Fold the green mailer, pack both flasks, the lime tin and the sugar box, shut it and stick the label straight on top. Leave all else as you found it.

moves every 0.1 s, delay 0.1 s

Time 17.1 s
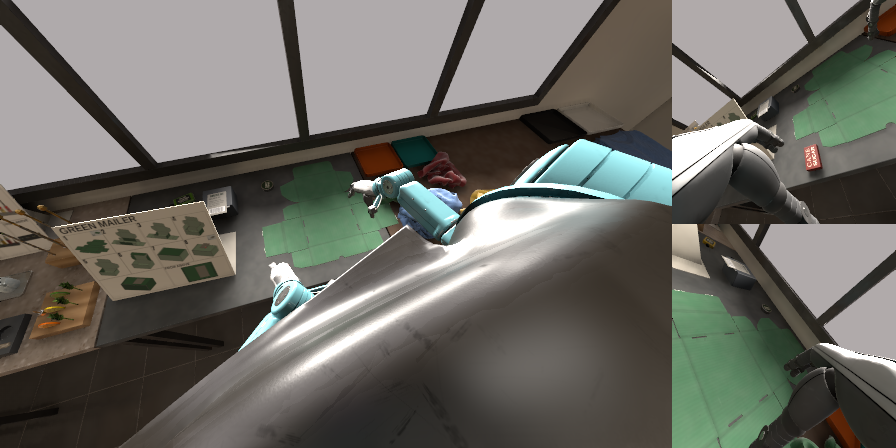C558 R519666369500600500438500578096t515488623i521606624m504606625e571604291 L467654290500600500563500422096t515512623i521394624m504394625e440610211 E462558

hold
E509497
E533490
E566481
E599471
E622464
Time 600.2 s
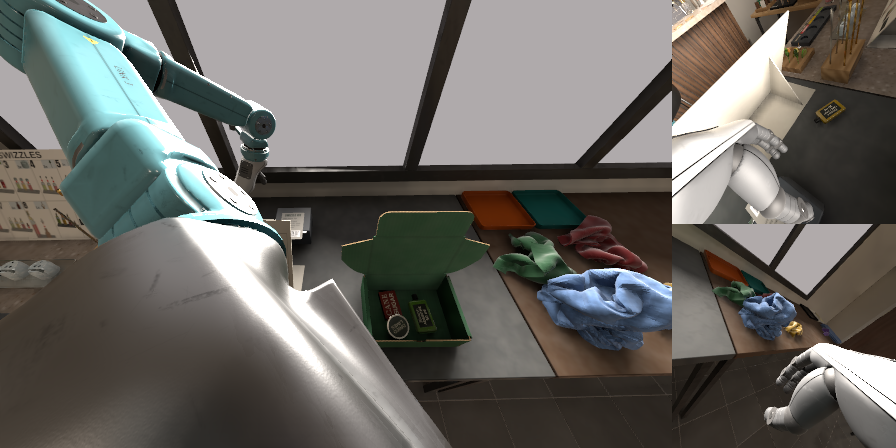C548 R614624227508600505584491554032t515523624i521570625m504570625e572594142 L438613374500589545540458582074t515498624i521409626m504408625e416515330 E557549

L511502504515503497500
L512502504515504496500
L512503505515504495500
L511504506514504494500
L511503507513503492500
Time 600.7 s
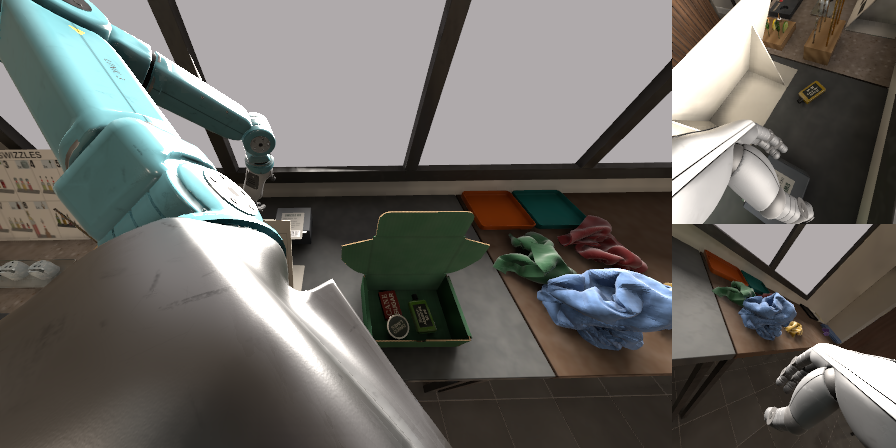C548 R614624227508600505584491554032t515523624i521570625m504570625e572594142 L444613377508575566542437566074t515498624i521409626m504408625e416513328 E557549

L511503507512504491500
L510503506511504490500
L510504505510505489500
L509504506508506488500
L508505506505507487500
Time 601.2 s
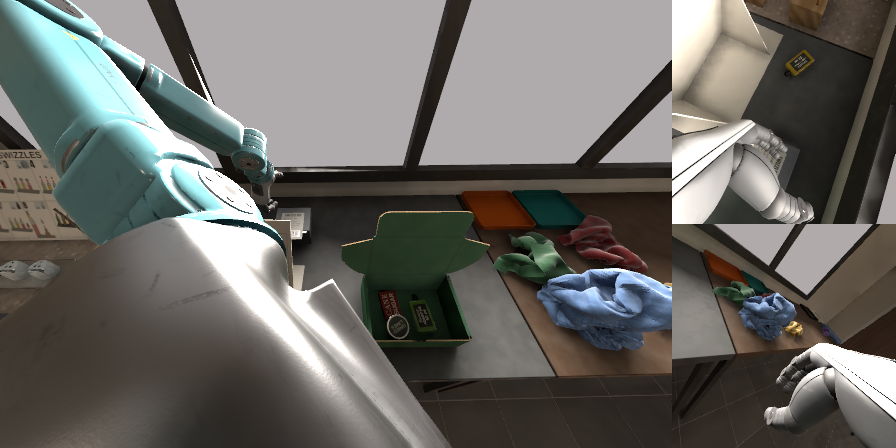C548 R614624227508600505584491554032t515523624i521570625m504570625e572594142 L450614381525556579534419547074t515498624i521409626m504408625e413514326 E557549

L505505507502508487500
L501505505499509489500
L497503503497508492500
L495502502496506494500
L494502503496506496500
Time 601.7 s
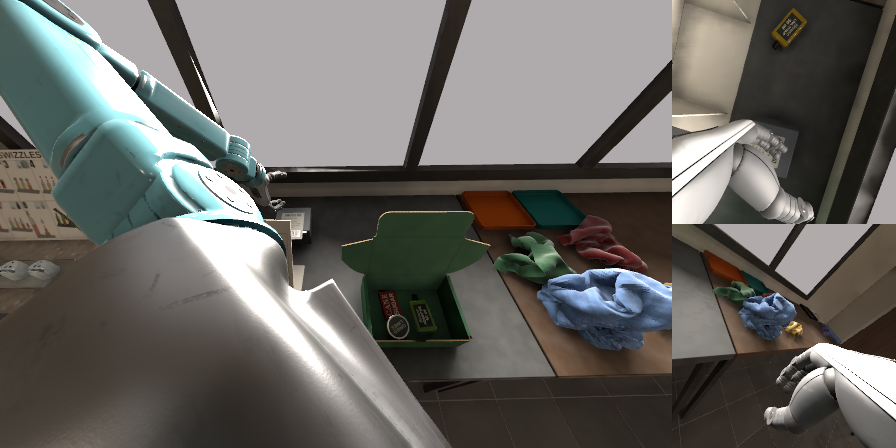C548 R614624227508600505584491554032t515523624i521570625m504570625e572594142 L453616384546547575522412542074t515498624i521409626m504408625e414512326 E557549

L491502503495506498500
L491502501493505499500
L491503499492505500500
L486504498491505501500
L480504496488506503500e534505517
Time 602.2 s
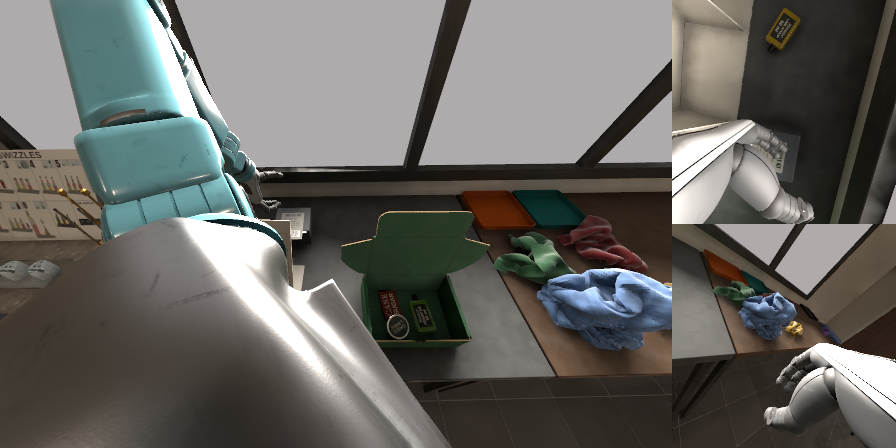C548 R614624227508600505584491554032t515523624i521570625m504570625e572594142 L449618384555552565523416548074t515498624i521409626m504408625e435504338 E557549

L483503496490505503500
L492502498495502502500
hold
hold
L498500500499500501500
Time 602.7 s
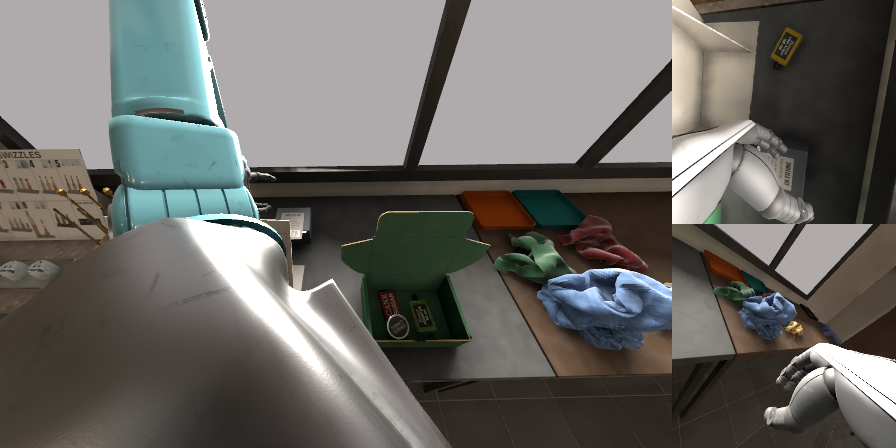C548 R614623227508600505584491554032t515523624i521570625m504570625e572594142 L443619382557562555528423557074t515498624i521409626m504408625e444506343 E557549

L490501498495501503500
L482502497490502506500
L477503495487502508500
L476503494487502509500
L476503493488501510500
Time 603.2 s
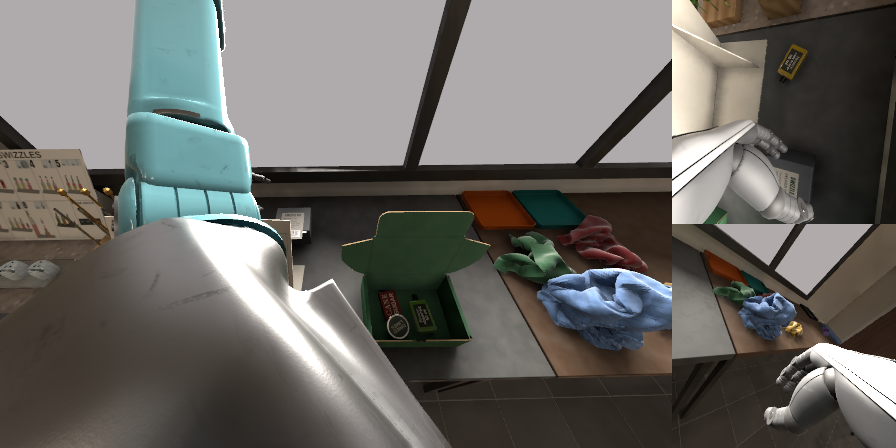C548 R614623227508600505584491554032t515523624i521570625m504570625e572594142 L436620381553572545535433566074t515498624i521409626m504408625e450509346 E557549

L476503494489500510500e516516509
L476503494489499510500
L475502494489499510500
L475502494489499511500
L475503493490498511500e500515505
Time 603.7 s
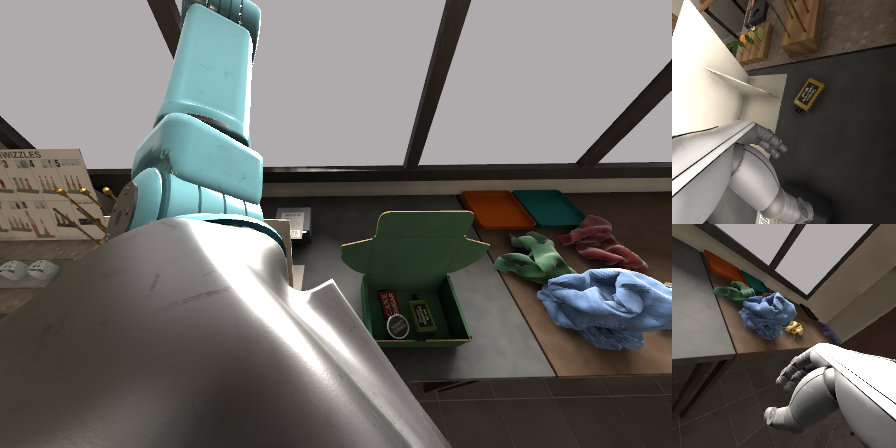C548 R614623227508600505584491554032t515523624i521570625m504570625e572594142 L421622376537589526546458579074t515498624i521409626m504408625e458519351 E557549

L476504492490497511500e495513503
L477504492490497511500e494514503
L477503493491497512500e495514503
L477502494491497512500e494514502
L476503495492496512500e491517502
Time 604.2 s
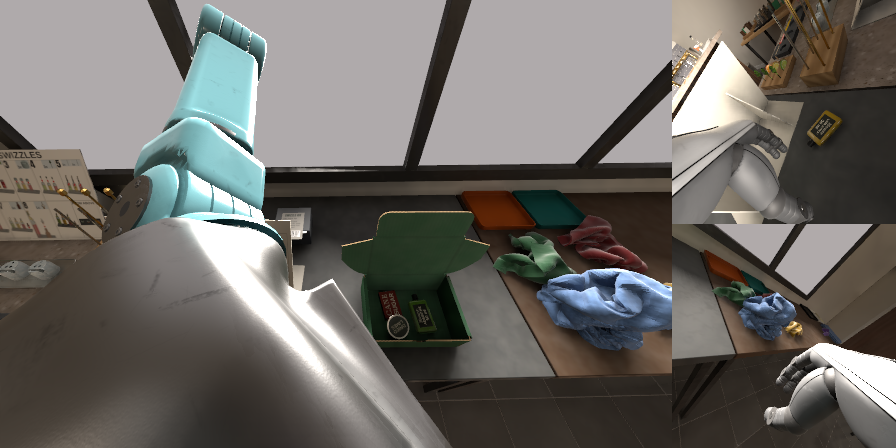C548 R614624227508600505584491554032t515523624i521570625m504570625e572594142 L410625372519598512548481586074t515498624i521409626m504408625e456525352 E557549

L475506495492495512500e487518500
L476513494494496509500e479520499
L477521494497498506500e472519496
L477528493e466522493
L478530494e462524488
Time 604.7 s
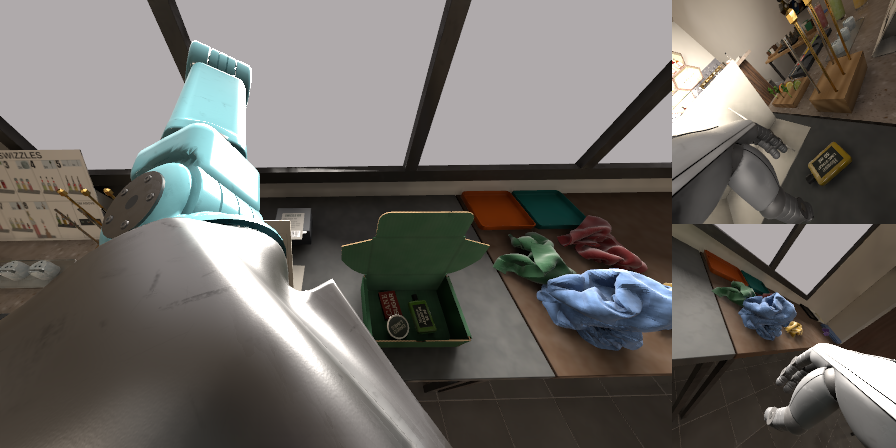C548 R614624227508600505584491554032t515523624i521570625m504570625e572594142 L396630368501600500544500590074t515498624i521409626m504408625e446535352 E557549

L481528495500500500500
L483523497
L485519497
L490511499
hold
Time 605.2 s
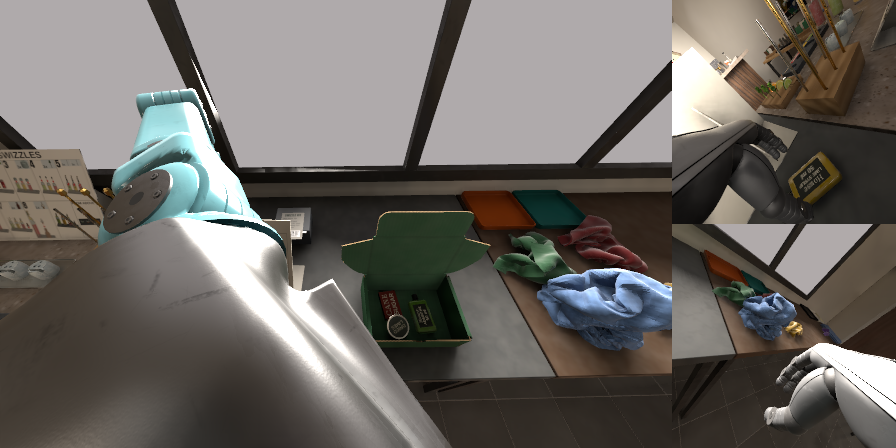C548 R614624227508600505584491554032t515523624i521570625m504570625e572594142 L386644365500600499543501590074t515498624i521409626m504408625e424548341 E557549

hold
hold
hold
hold
L499508500
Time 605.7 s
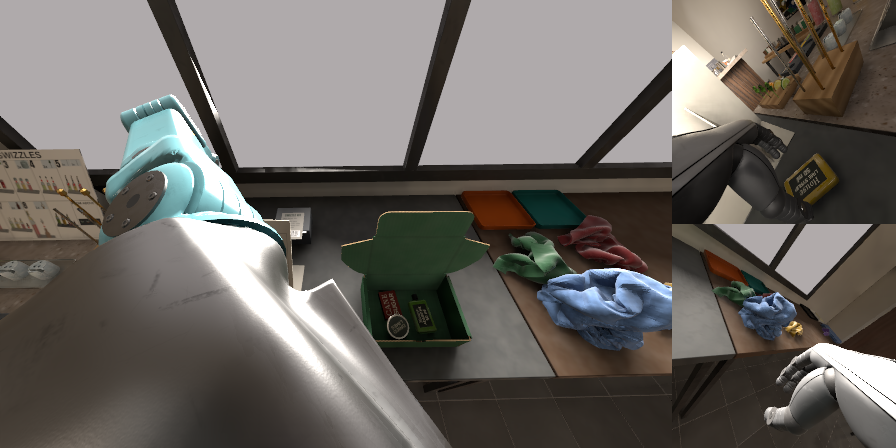C548 R614624227508600505584491554032t515523624i521570625m504570625e572594142 L385644366500600500543500590074t515498624i521409626m504408625e423549341 E557549

L499515501
L500520500
L501520499
L501520499
L500518500
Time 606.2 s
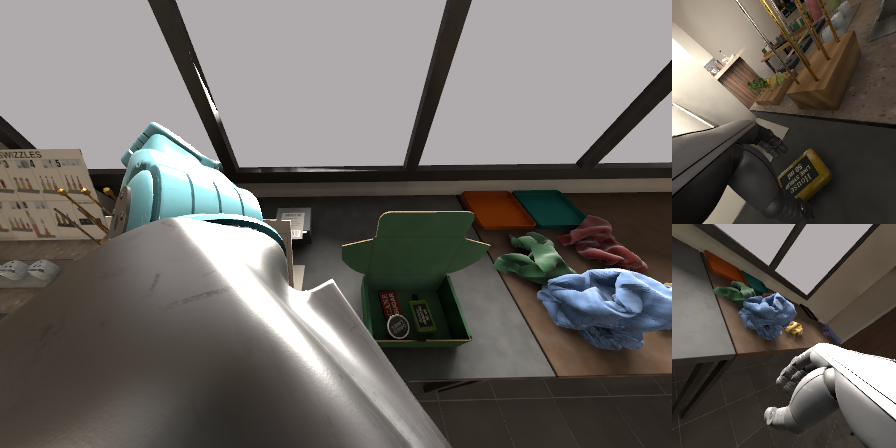C548 R614624227508600505584491554032t515523624i521570625m504570625e572594142 L385652365500600500543500590074t515498624i521409626m504408625e420563335 E557549

L500512500
hold
hold
hold
hold
L500500501
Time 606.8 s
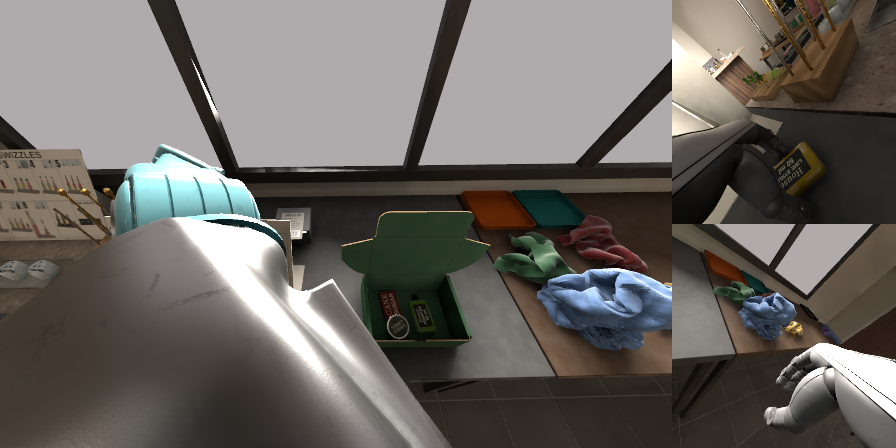C548 R614624227508600505584491554032t515523624i521570625m504570625e572594142 L385656365500600500544500590074t515498624i521409626m504408625e422568334 E557549

hold
L500500501
hold
hold
hold
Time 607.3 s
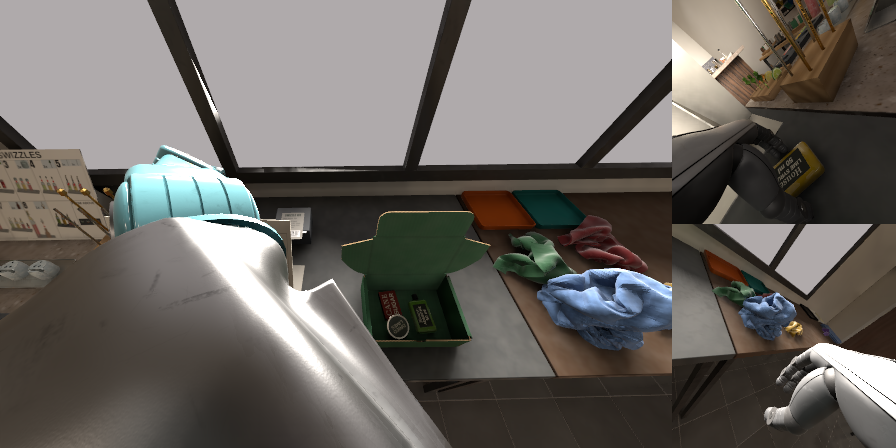C548 R614624227508600505584491554032t515523624i521570625m504570625e572594142 L385656366500600500544500590074t515498624i521409626m504408625e422568334 E557549

Lt500495500i500504500m500505500
hold
Lt500495500m500505500
Lt500495500i500504500m500505500
Lt500496500i500504500m500505500
Lt500496500m500505500
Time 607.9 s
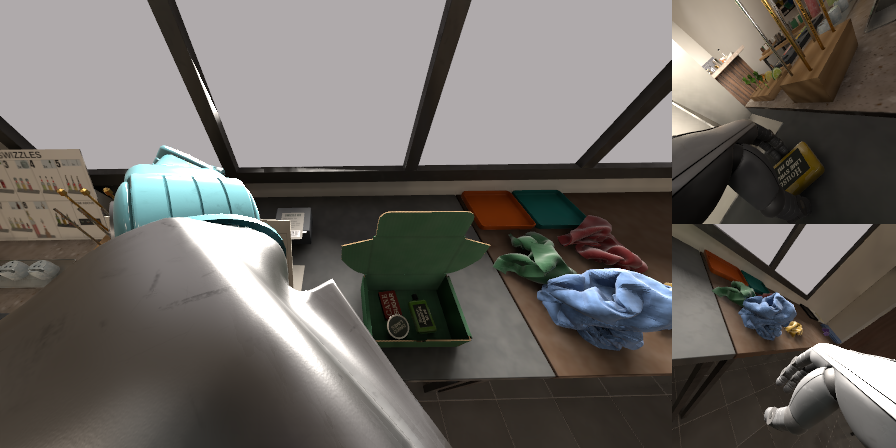C548 R614624227508600505584491554032t515523624i521570625m504570625e572594142 L385656366500600500544500590064t515492624i521413626m504414625e422568334 E557549

Lt500496500i500504500m500505500
Lt500496500i500504500m500505500
Lt500496500i500504500m500505500
Lt500496500i500505500m500505500
Lt500496500i500505500m499500500
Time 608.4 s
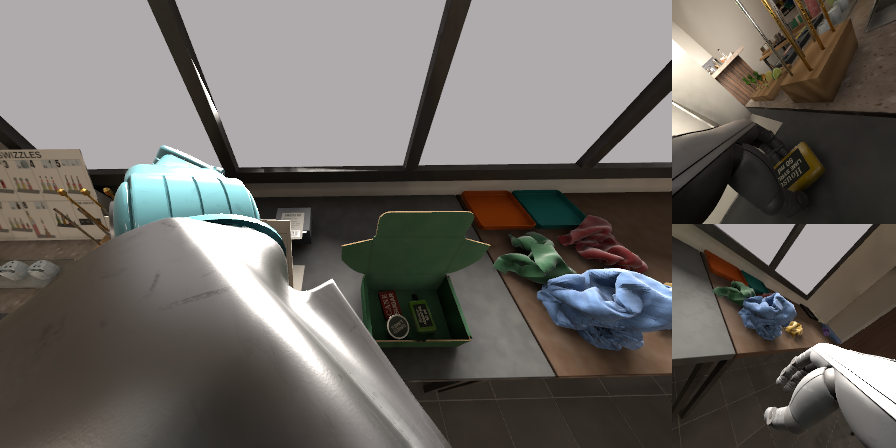C548 R614624227508600505584491554032t515523624i521570625m504570625e572594142 L385656366500600500544500590051t515486624i521420626m505421625e422568334 E557549

Lt500501500i500505500
Lt500499500i500502500m500501500
Lt500493499i500504499m500503499
Lt501487498i500507498m500505499
Lt501485498i500508499m500505499
Li500509499m500505499
hold
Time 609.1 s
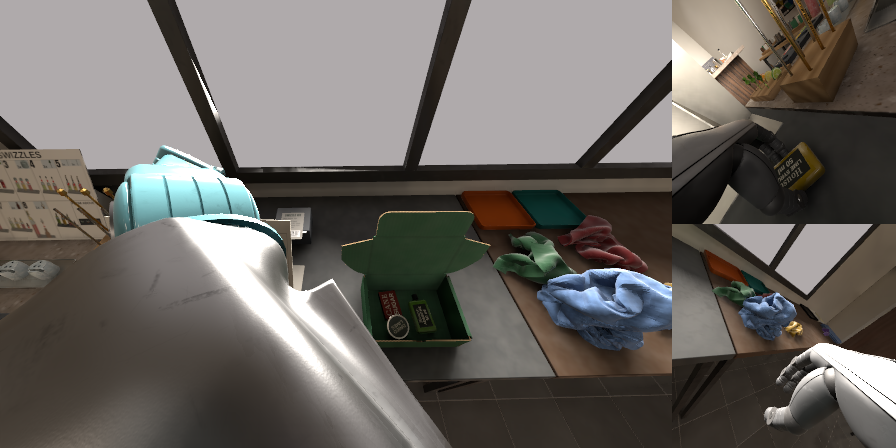C548 R614624227508600505584491554032t515523624i521570625m504570625e572594142 L385656366500600500544500590047t515485624i521423625m504422625e422568334 E557549

hold
L503490501
L507480501
L510477502500499500500
L513480503500498500500
L517482505500497499500e512474516
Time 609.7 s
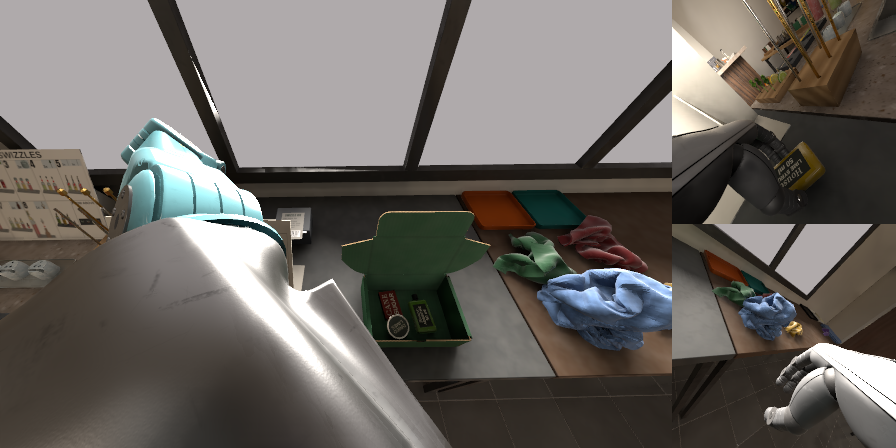C548 R614624227508600505584491554032t515523624i521570625m504570625e572594142 L388649367500600500543500590047t515485624i522423625m504423625e420557337 E557549

L520485506500496499500
L521486507500496500500e517482514
L520487506499496500500
L513491505
hold
